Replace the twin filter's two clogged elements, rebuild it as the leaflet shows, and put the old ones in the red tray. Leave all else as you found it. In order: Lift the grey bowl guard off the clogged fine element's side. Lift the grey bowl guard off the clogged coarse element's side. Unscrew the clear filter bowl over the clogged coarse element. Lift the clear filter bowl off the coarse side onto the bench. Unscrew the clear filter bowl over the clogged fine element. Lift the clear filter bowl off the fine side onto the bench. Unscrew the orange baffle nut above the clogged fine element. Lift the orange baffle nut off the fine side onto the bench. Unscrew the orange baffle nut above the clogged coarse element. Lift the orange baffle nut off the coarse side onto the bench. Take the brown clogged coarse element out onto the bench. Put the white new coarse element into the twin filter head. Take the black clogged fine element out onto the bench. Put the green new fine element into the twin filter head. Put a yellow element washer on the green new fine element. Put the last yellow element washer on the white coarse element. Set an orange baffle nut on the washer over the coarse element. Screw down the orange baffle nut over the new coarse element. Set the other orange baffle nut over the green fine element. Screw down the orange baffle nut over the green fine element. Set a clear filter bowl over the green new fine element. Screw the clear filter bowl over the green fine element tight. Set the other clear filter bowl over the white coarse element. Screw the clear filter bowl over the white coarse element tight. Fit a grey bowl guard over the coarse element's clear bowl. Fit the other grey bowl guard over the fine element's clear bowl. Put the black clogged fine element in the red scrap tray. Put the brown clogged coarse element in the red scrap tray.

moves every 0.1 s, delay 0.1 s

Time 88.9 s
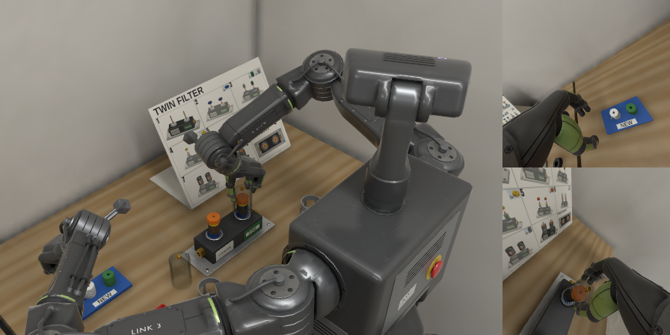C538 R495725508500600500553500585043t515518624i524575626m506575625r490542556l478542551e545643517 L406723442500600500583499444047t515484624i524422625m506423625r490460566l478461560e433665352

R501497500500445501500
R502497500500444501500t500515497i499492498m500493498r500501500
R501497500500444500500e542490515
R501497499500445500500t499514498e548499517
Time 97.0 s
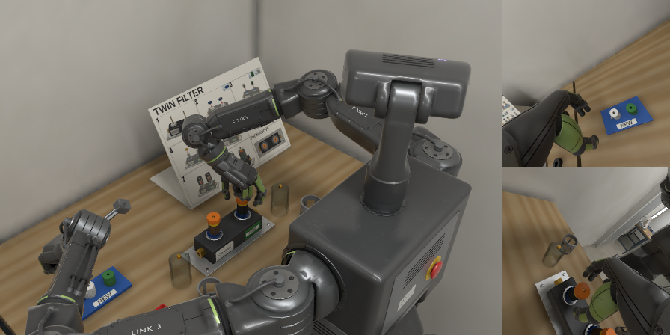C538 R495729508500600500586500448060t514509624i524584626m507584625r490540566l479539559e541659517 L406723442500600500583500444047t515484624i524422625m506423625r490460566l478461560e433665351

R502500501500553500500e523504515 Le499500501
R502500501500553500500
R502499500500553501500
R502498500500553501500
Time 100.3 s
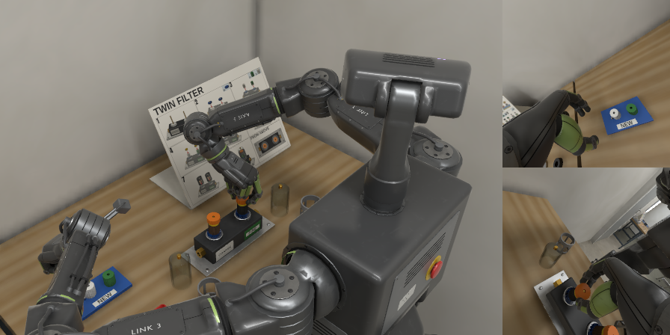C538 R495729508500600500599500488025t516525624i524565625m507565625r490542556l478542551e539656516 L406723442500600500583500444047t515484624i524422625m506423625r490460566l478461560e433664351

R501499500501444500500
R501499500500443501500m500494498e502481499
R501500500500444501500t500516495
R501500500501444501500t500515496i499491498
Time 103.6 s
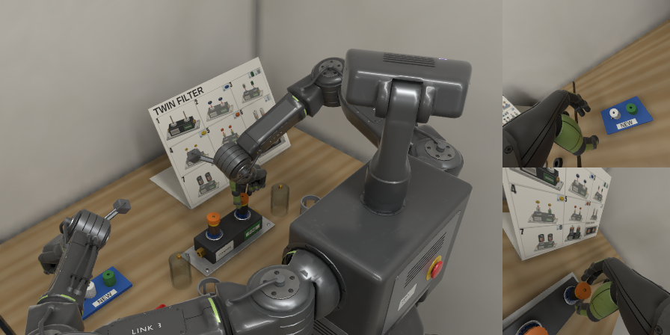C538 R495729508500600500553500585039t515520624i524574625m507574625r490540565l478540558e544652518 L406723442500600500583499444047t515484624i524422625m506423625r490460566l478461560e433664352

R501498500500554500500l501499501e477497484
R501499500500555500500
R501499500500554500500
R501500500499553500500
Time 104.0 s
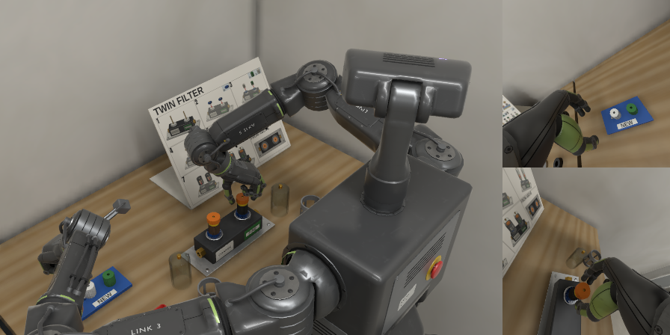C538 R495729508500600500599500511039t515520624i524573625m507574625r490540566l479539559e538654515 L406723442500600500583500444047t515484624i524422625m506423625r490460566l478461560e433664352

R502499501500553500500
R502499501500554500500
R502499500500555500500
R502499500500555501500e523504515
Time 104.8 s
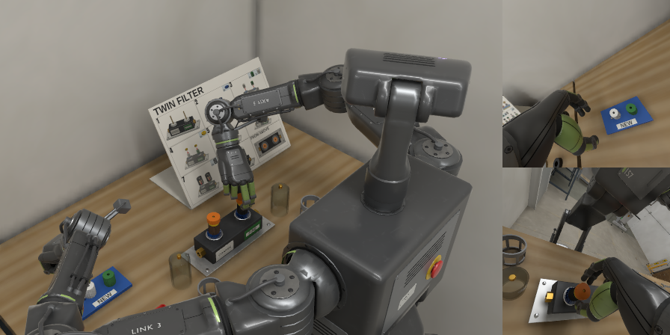C538 R495729508501600501518500402039t515520624i524573625m507574625r490540566l479539559e558659526 L406723442500600500583500444047t515484624i524422625m506423625r490460566l478461560e433664351

R502499501500555501500
R502499499499552501500
R501498498499534501500
R501498499500513501500
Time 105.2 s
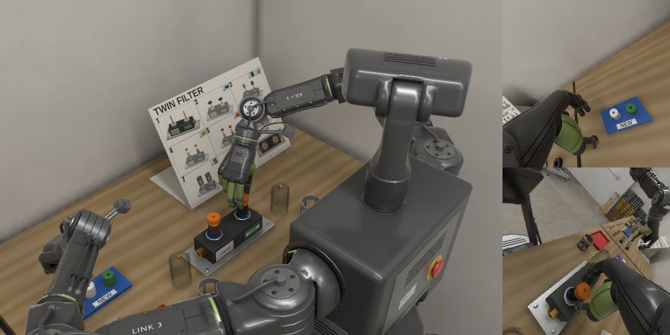C538 R495729508501600499449500414039t515520624i524573625m507574625r490540566l479539559e575657530 L407723442500600500583500444047t515484624i524422625m506423625r490460566l478461560e433664351

hold
hold
Rt500504500i500495500m499496500
hold
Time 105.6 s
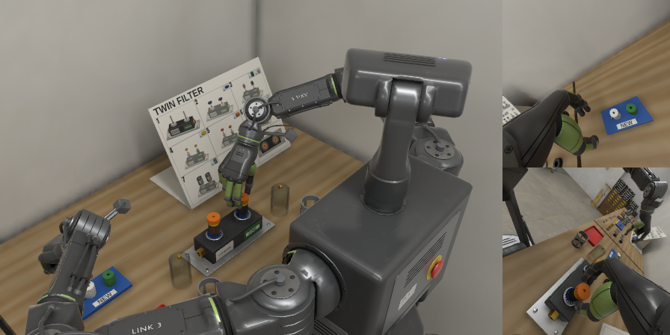C538 R495729508500600500449500414037t515521624i524572626m507573625r490540566l479539559e576657530 L406723442500600500583499444047t515484624i524422625m506423625r490460566l478461560e433664352

Rt500504500i500494500m500496500
Rt500501500i500495500m500496500
Rt500499500m500496500
Ri500499500m500496500
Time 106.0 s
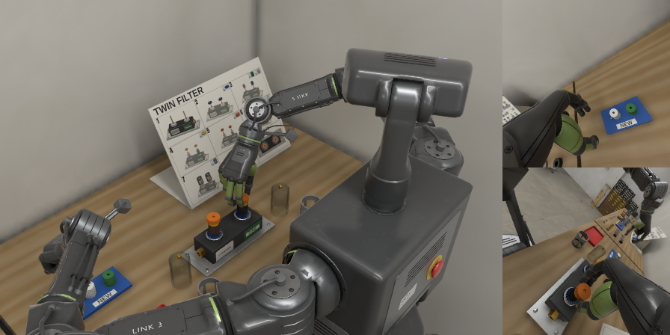C538 R495729508500600500449500414030t515522624i524566626m506567625r490540566l479539559e576657530 L407723442500600500583500444047t515484624i524422625m506423625r490460566l478461560e433664352

Rt501506499i499496499m500499499
Rt501511498i499495498m500498499r500500497l500500497
R501499500500498500500l501500497
R501499500500479500500t501511498i499494499m500496499r500500497
R501499499501458500500t501512497i499492498m500495498r500500497l501501497
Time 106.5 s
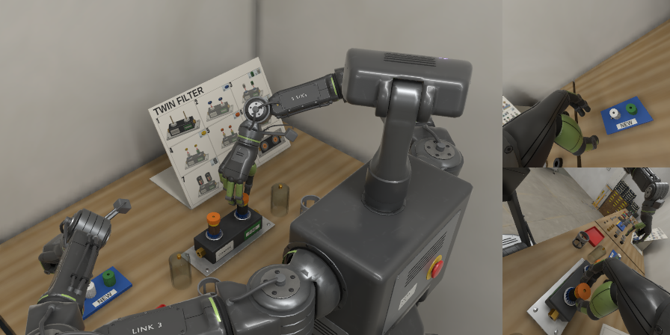C538 R495729508500600500468500405027t515525624i524566626m506567625r491540562l480539556e573658530 L407723442500600500583500444047t515484624i524422625m506423625r490460566l478461560e433664352

R501499499500447500500t501514497i499490498m500494498
R501499499500444500500t501516496i498489497m500493497r499500497l500500498
R502499500500444500500t501518495m500492497r499500497l500500498
R502499500501443500500t501520494i498488496l500500498
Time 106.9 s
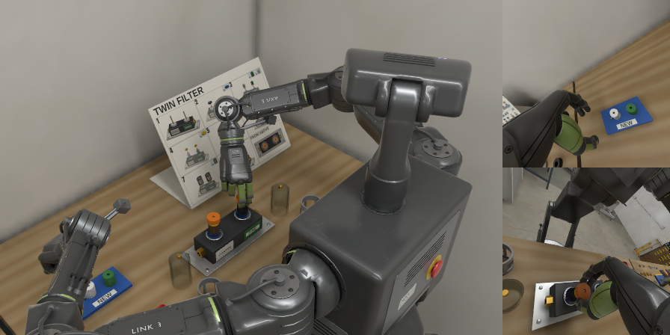C538 R495729508500600499547500412026t515525624i524566626m507566624r490540559l479540553e554661524 L406723442500600500583499444047t515484624i524422625m506423625r490460566l478461560e433664352

R502499500501444500500r500501498l500501498
R502499500501444500500t501519495
R501499500501444500500e473486482
R501499500501443500500r500501499l500501499e479479484
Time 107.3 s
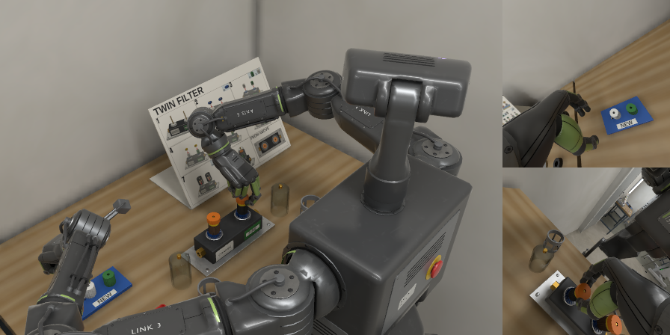C538 R495729508500600499594500465025t515525624i524565625m507566624r490541557l479540552e541658517 L406723442500600500583500444047t515484624i524422625m506423625r490460566l478461560e433664351

R501499500501443500500
R501499500501444500500
R501499500501444500500r500501499l500501500
R501499500501443501500e506480501
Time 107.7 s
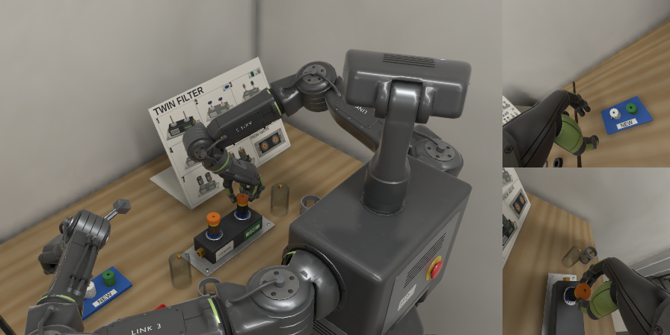C538 R495729508501600500589500546026t515525624i524565625m507566624r490542556l478542551e539651515 L406723442500600500583500444047t515484624i524422625m506423625r490460566l478461560e433664351

R501499500500443501500
R501499500500443500500e519486510
R501499500501444500500
R501499500501444501500
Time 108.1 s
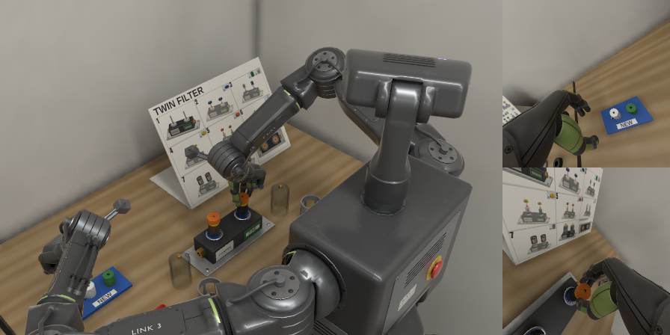C538 R495729508500600500515500599025t515525624i524565625m507566624r490542556l478542551e546644518 L406723442500600500583500444047t515484624i524422625m506423625r490460566l478461560e433664352

R501499500500444501500
R501499500500444500500
R501499499500444500500e550504520
R501499499500444500500e556511520
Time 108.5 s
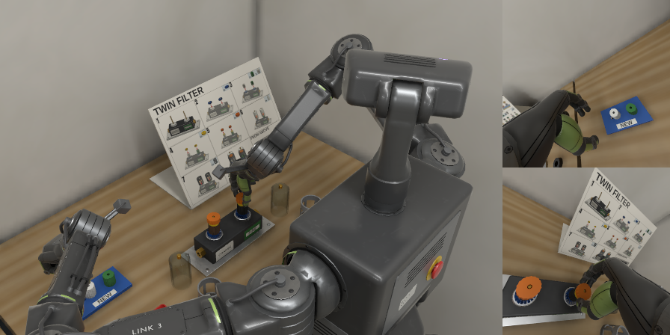C538 R495729508501600500445500584025t514525624i524565625m507566624r490542556l478542551e564641525 L406723442500600500583500444047t515484624i524422625m506423625r490460566l478461560e433664352

R501499500500444501500
R502499499500447501500
R501499500500465501500
R501499500
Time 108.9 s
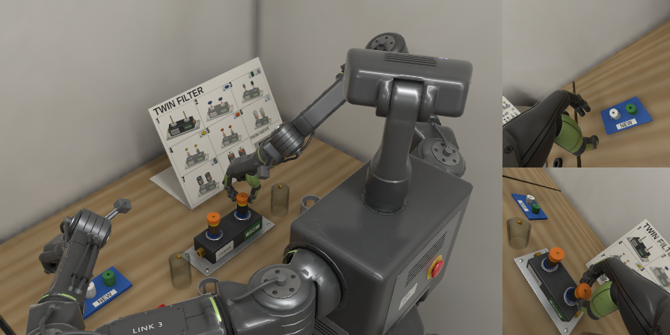C538 R495729508500600500403500526025t514525624i524565625m507566624r490542556l478542551e580641528 L407723442500600500583500444047t515484624i524422625m506423625r490460566l478461560e433664352

hold
R501499500500500500500
hold
hold
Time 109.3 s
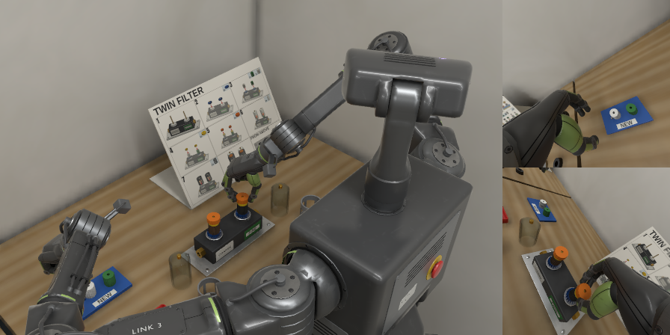C538 R495729508500600500403500526025t514525624i524565625m507566624r490542556l478542551e580641528 L406723442500600500583500444047t515484624i524422625m506423625r490460566l478461560e433664352

R501499500500502500500t502516496i499491498m499493498
R501499500500504500500t501506499i500497499m500497499
R501499500500509500500t500499500i500501500m500501500e501512503
R501499500500517500500t500497500i500503500m500503500e500521505
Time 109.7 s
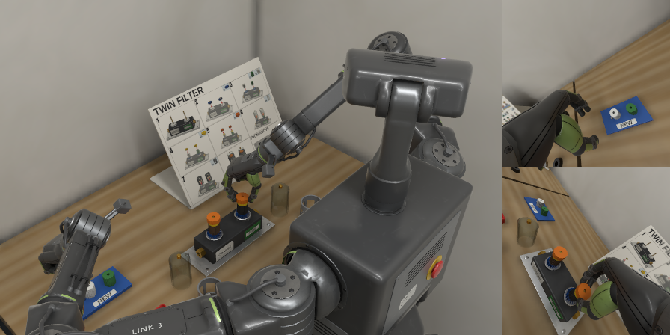C538 R495729508500600500405500532028t514524624i524566625m507567625r490542556l478542551e580643528 L406723442500600500583500444047t515484624i524422625m506423625r490460566l478461560e433664352

R502499500500532500500t500496500i499505500m500505500
R501499500500545500500t501495500i499508500m500506500r500498503l500500502
R500500499500551500500t501497500m500504500r500498506l501498505
R500500499500554500500t501499500i500503500l501497504
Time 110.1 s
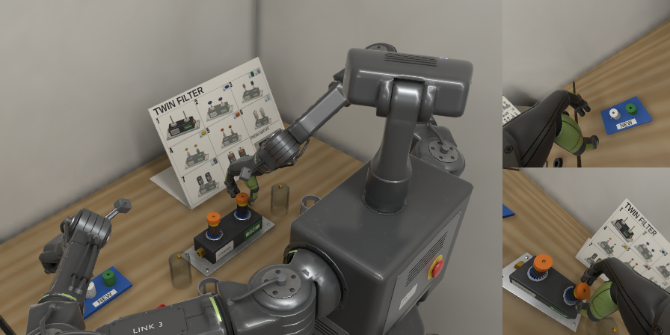C538 R495729508500600499447501585040t515519624i523574625m507574625r490540560l479541554e570650528 L407723442500600500583500444047t515484624i524422625m506423625r490460566l478461560e433664352

R501499499500555500500l500498504
R501499499500555500500r500500502l500500503e453506483
R502499499501555499500m500500501r500500502
R502499499500554499500r500500502l500500502e461501480
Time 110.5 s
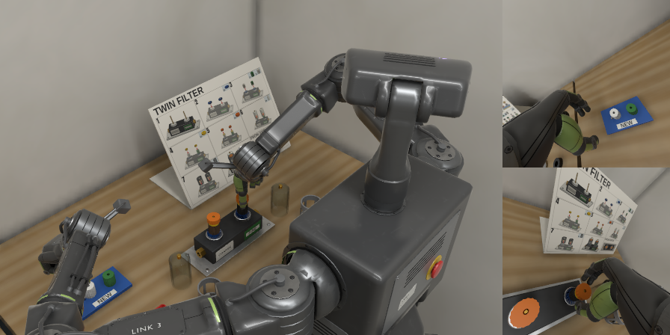C538 R495729508499600500515500599040t515519624i524574625m506574625r490540563l478540558e551653523 L406723442500600500583500444047t515484624i524422625m506423625r490460566l478461560e433664352

R501500499500555499500r500500502e466491479
R501499500500555500500r500500502e472492481
R501498500500554500500l501500501
R501499500499554500500
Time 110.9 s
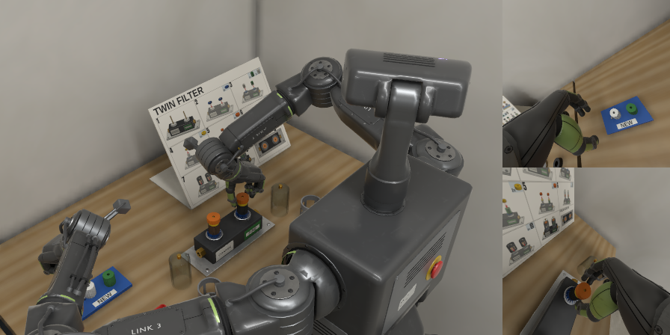C538 R495729508500600500582500557040t515519624i524574625m506574626r490540565l478539559e540652516 L406723442500600500583500444047t515484624i524422625m506423625r490460566l478461560e433664352

R501499500499554500500
R502499500500554500500e495510498
R502499500500554500500e499502500
R501499500500554500500
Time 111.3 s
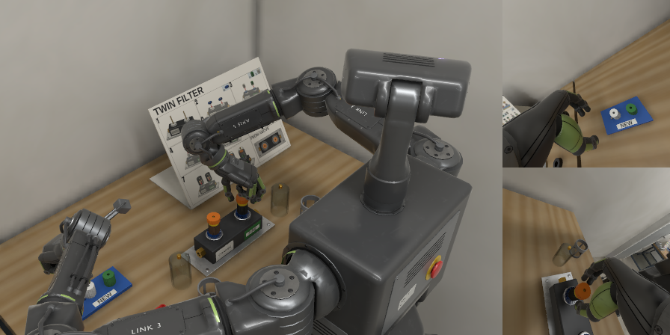C538 R495729508500600500596500471040t515519624i524574625m506574626r490540566l479539560e539656515 L406723442500600500583500444047t515484624i524422625m506423625r490460566l478461560e433664352

R501499500500554500500
R502500500499554501500
R502499501500554501500
R503499500500554500500
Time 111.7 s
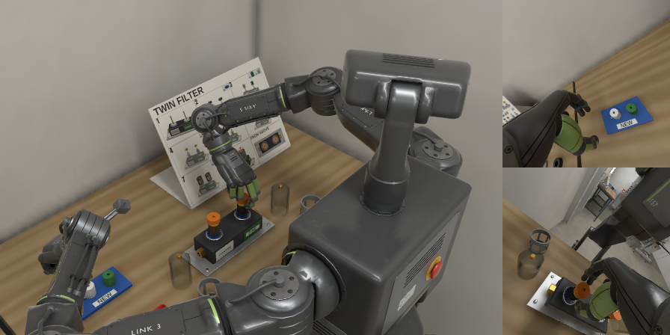C538 R495729508501600501545500411040t515519624i524574625m506574626r490540566l479539560e549659522 L406723442500600500583500444047t515484624i524422625m506423625r490460566l478461560e433664351

R502499500500554500500
R502499500500553501500
R502498500500554502500
R502499499500551502500
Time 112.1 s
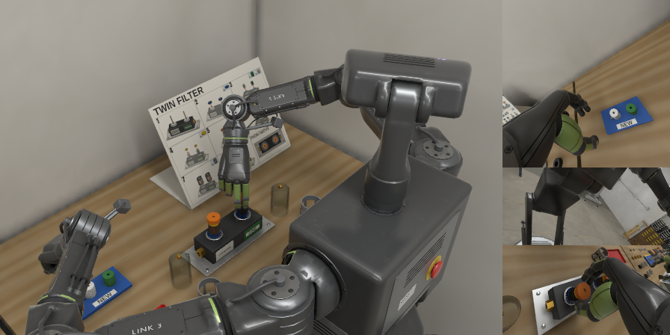C538 R495729508501600501478501403040t515519624i524574625m506574626r490540566l479539560e568658529 L406723442500600500583500444047t515484624i524422625m506423625r490460566l478461560e433664351

R501498499499534501500
R501499498499513501500
hold
R501500499
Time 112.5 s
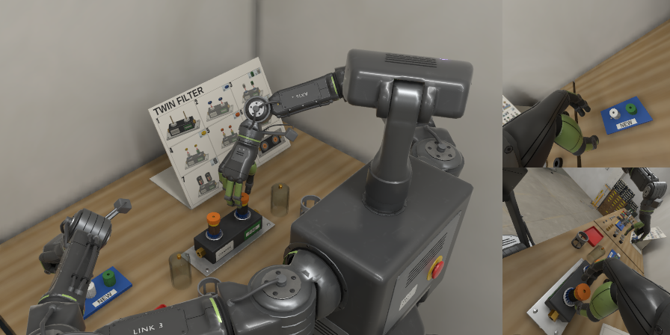C538 R495729508500600499449500414040t515519624i524574625m506574626r490540566l479539560e575656530 L407723442500600500583500444047t515484624i524422625m506423625r490460566l478461560e433664352

hold
hold
R502499500
R502499500
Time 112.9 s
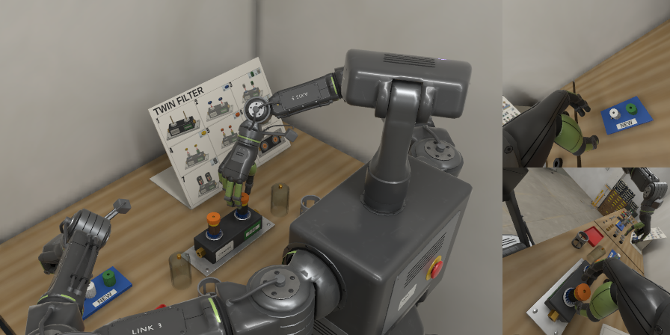C538 R495729508500600500449500414040t515519624i524574625m506574626r490540566l479539560e576656530 L407723442500600500583500444047t515484624i524422625m506423625r490460566l478461560e433664351

R502499500
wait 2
Rt500504500i500495500m500495500
Rt500505500m500494500
Ri500495500m500494500
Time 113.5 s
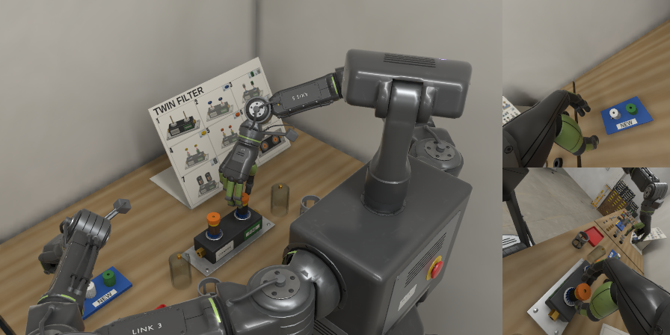C538 R495729508500600500449500414031t515523624i524570625m506569626r490540566l479539560e576656530 L406723442500600500583500444047t515484624i524422625m506423625r490460566l478461560e433664351

Rt500504500i500495500m500495500
Rt500499500i500499500m500499499
Rt500506499i500498499m500496498r500500499l500500499
Rt501513497i499495498m500493497r500500497l500500497
Rt501518495i499493498m499491497
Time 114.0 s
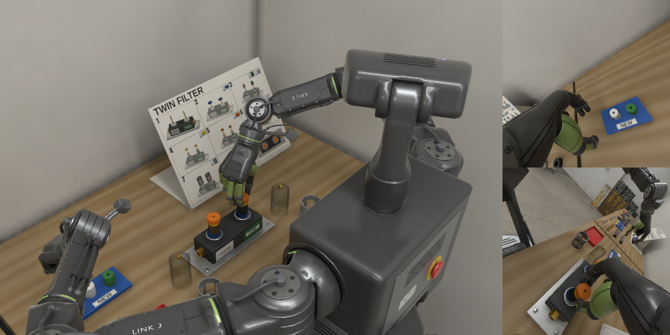C538 R495729508500600500449500414027t515525624i524566625m507567625r490540564l479540558e576656530 L406723442500600500583500444047t515484624i524422625m506423625r490460566l478461560e433664351

R501499500500498500500r500500497l501500497
R501499500501480500500t502518495i499492498m499490497r500500497
R501499500501458500500t501513497i499494499m500492498l500500498
R501499500500446500500r500500497l500500498
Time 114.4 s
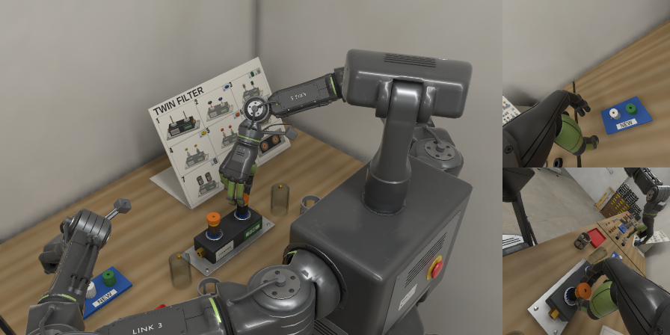C538 R495729508500600500477500403025t516526624i524567625m506566625r491540561l479540555e569658529 L407723442500600500583500444047t515484624i524422625m506423625r490460566l478461560e433664351

R502499500500444500500t500513497l500500498
R502499500501444500500t500516496i499492498m500491497r500501497l500501498
R502499500501444500500t500518495i499491498m500490496l500501498
R502499500501443499500t500519495m500489496r499501498e459496478
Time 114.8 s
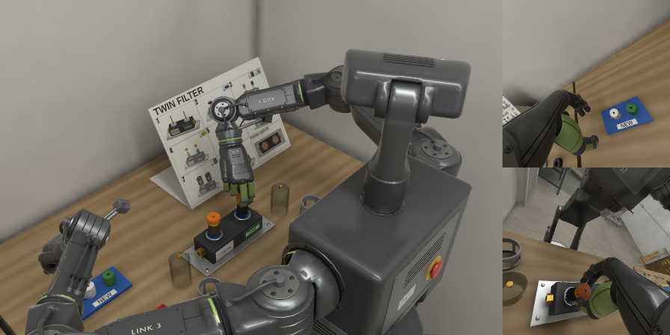C538 R495729508499600500548500412025t516526624i523566625m506566625r491541558l479540553e550660522 L406723442500600500583499444047t515484624i524422625m506423625r490460566l478461560e433664351

R502499500501444499500r499501499l500501499
R502499500501444500500m500490496l500501499
R502499501500444500500
R502500501500444500500m500491497r500502499
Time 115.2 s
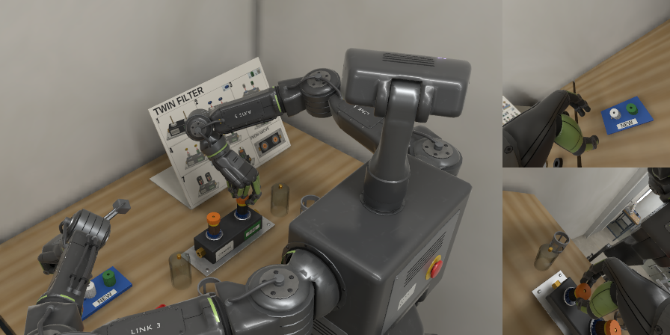C538 R495729508500600500597500476025t515526624i523565625m506566625r490541557l478542551e540657516 L406723442500600500583500444047t515484624i524422625m506423625r490460566l478461560e433664351

R501499500501444500500
R501499500501444500500t501518495i499493498e501481498
R501499500500445500500
R501499500500444500500
